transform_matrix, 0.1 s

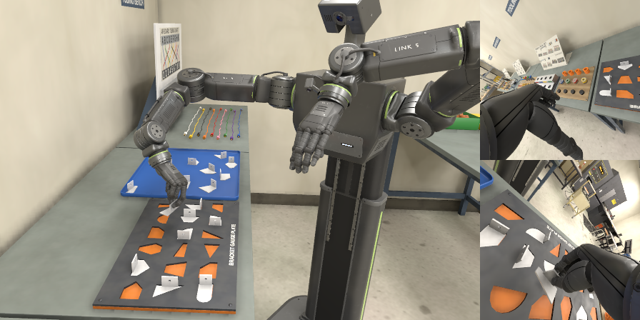R 476 -288 86, 22 1 -98, -32 95 -6, 0, tips 13 35 104, 20 46 105, 6 46 105, -8 34 48, -18 34 44. L 460 116 324, 0 0 -100, -100 0 0, 81, tips 13 10 103, 18 -89 104, 3 -90 105, -11 -90 102, -24 -88 86. Base. Camera 1067 445 571, -72 -60 -35, -65 76 4
right matrix: -0.922 -0.322 0.217 0.476 -0.327 0.945 0.015 -0.288 -0.209 -0.057 -0.976 0.086; gripper: 0.000; thumb: 0.013 0.035 0.104; index: 0.020 0.046 0.105; middle: 0.006 0.046 0.105; ring: -0.008 0.034 0.048; little: -0.018 0.034 0.044
left matrix: 0.003 -1.000 -0.002 0.460 -1.000 -0.003 0.001 0.116 -0.001 0.002 -1.000 0.324; gripper: 0.081; thumb: 0.013 0.010 0.103; index: 0.018 -0.089 0.104; middle: 0.003 -0.090 0.105; ring: -0.011 -0.090 0.102; little: -0.024 -0.088 0.086
base: 0.000 0.000 0.000

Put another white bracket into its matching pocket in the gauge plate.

right matrix: -0.833 -0.511 0.211 0.511 -0.513 0.857 0.052 -0.221 -0.208 -0.065 -0.976 0.086; thumb: 0.015 0.048 0.099; index: 0.018 0.040 0.103; middle: 0.005 0.039 0.102; ring: -0.008 0.035 0.048
left matrix: 0.003 -1.000 -0.001 0.460 -1.000 -0.003 -0.001 0.116 0.001 0.001 -1.000 0.324
